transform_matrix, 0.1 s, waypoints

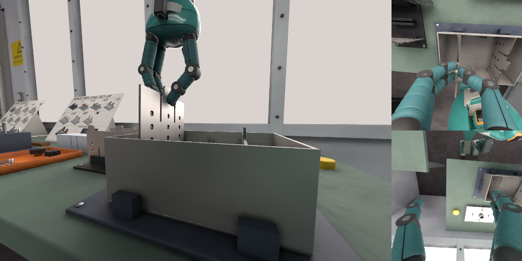R 318 -215 295, 0 0 -100, 0 100 0, 126, tips 0 -75 146, 12 74 147, -12 74 147. L 392 106 155, -5 9 -100, -13 -99 -8, 0, tips 0 8 144, 12 -6 146, -12 -6 146. Base. Head 11 4. Camera 185 18 116, 98 19 -8, 19 -98 0
right matrix: -1.000 0.000 0.000 0.318 0.000 1.000 0.000 -0.215 0.000 0.000 -1.000 0.295; gripper: 0.126; thumb: 0.000 -0.075 0.146; index: 0.012 0.074 0.147; middle: -0.012 0.074 0.147
left matrix: 0.990 -0.134 -0.050 0.392 -0.129 -0.988 0.086 0.106 -0.061 -0.078 -0.995 0.155; gripper: 0.000; thumb: 0.000 0.008 0.144; index: 0.012 -0.006 0.146; middle: -0.012 -0.006 0.146
base: 0.000 0.000 0.000
head: 0.193 0.078

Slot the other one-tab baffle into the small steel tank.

right matrix: -1.000 0.000 0.000 0.318 0.000 1.000 0.000 -0.216 0.000 0.000 -1.000 0.294
left matrix: 0.987 -0.136 -0.089 0.386 -0.128 -0.988 0.090 0.103 -0.100 -0.078 -0.992 0.142; thumb: 0.000 -0.019 0.127; index: 0.012 0.015 0.134; middle: -0.012 0.015 0.134
head: 0.187 0.078
